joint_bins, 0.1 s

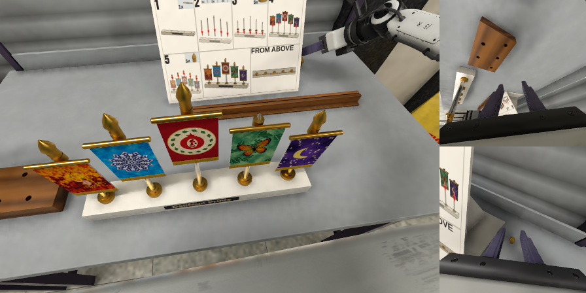R joints 84 43 -100 38 -49 38 -45, 757 -419 58, 69 27 -67, 36 -93 -1, 41. L joints 91 93 -84 97 123 -68 -51, 461 411 163, 42 -53 -74, 78 62 0, 51. Torso joints 252. Base. Head -10 55. Camera 141 -12 451, 56 -10 -82, -17 -99 0

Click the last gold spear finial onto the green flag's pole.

127 128 129 127 129 128 127 83 128 128 128 128 128 128 128 101 128 128 128 128 128 128
